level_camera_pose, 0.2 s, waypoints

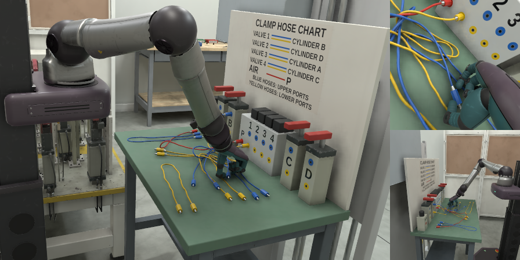R 146 534 1087, 0 100 -1, 78 1 63, 13, tips 18 27 106, 17 67 107, 7 44 69, -10 40 60, -22 40 54. Base. Camera 1393, 2 33 94, 100 -7 0
R537634522500600499578501563013t500500500i500500500m500500500r500500500l500500500 B500500500

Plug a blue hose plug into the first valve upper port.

R537633522500600499578501563012t500501500i500499501m499500505r500500502l500499504
